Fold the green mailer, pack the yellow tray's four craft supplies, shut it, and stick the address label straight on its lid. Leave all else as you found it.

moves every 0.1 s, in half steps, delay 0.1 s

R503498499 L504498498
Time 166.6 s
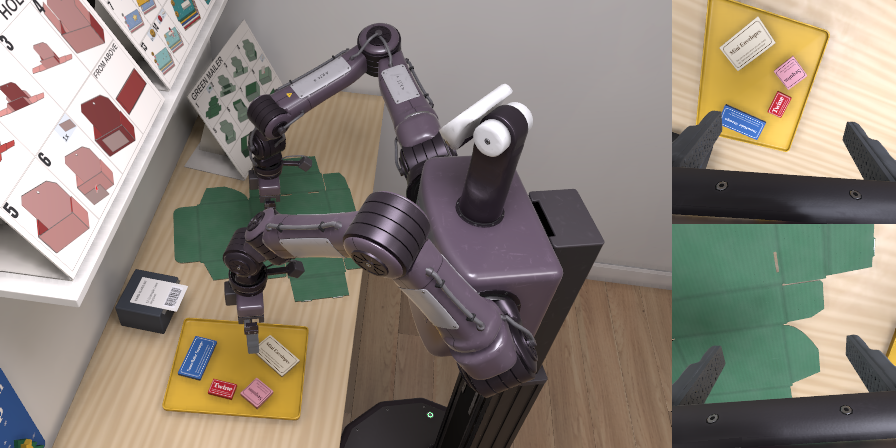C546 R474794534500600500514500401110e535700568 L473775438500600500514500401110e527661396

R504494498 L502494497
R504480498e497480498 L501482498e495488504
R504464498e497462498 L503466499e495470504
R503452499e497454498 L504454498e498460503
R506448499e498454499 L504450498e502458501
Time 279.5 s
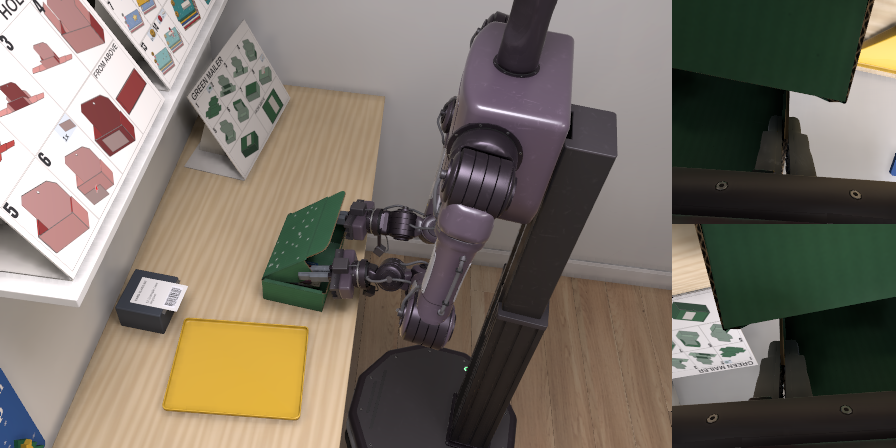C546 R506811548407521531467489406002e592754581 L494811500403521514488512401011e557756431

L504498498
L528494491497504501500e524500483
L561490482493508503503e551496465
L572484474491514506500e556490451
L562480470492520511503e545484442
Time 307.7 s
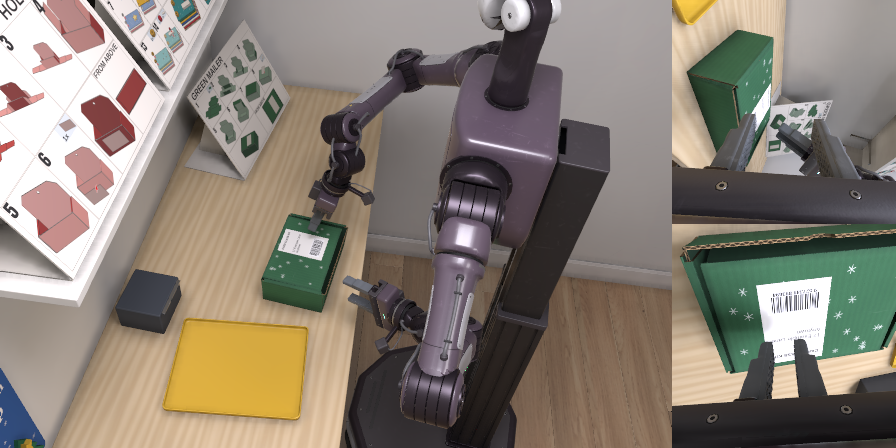C546 R501806537467594492481485403025e559738607 L522799481424523560475403506050e552740385

R492446553497498501538
R496466531
hold
hold
hold
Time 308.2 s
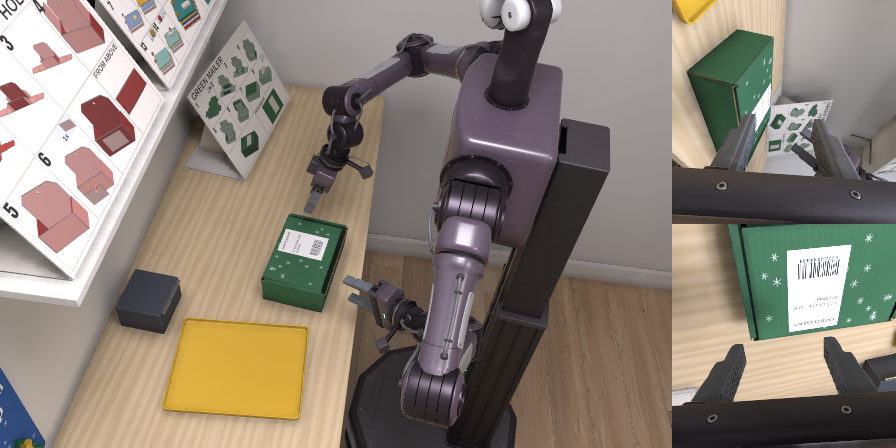C546 R499797545466594490482484403070e563732614 L522799482424523560475403506050e552740385

hold
hold
hold
hold
hold
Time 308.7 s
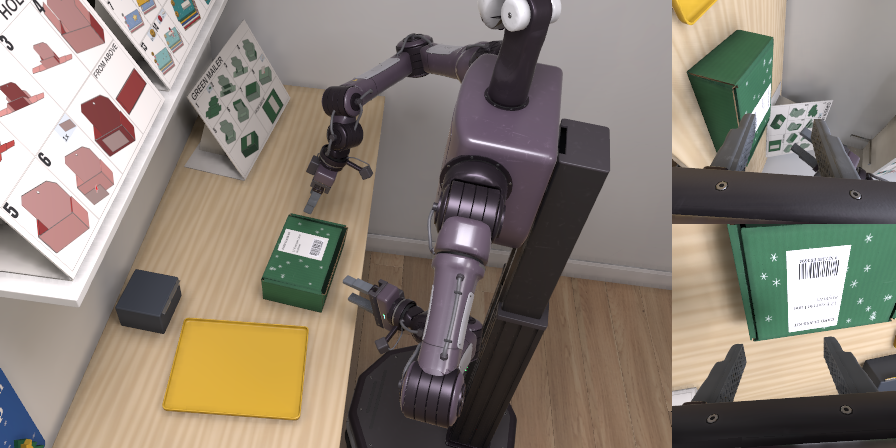C546 R499797545466594491482484403070e563732614 L522799482424523560475403506050e552740385

hold
hold
hold
hold
hold
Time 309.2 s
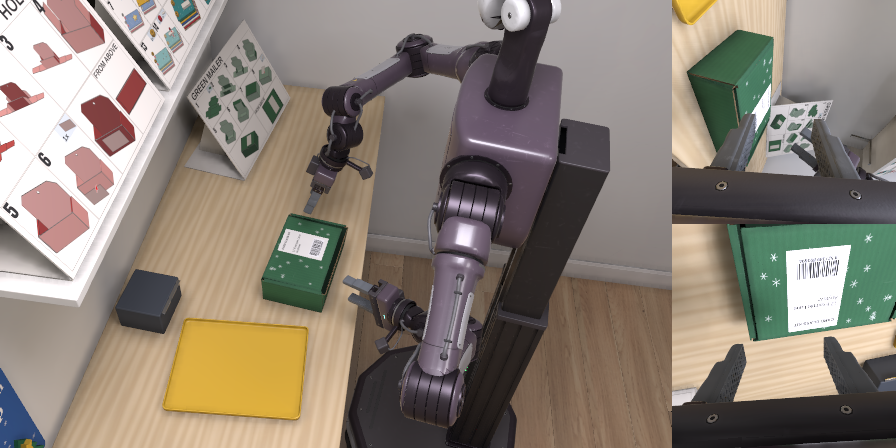C546 R499797545466594491482484403070e563732614 L522799481424523560475403506050e552740385

done
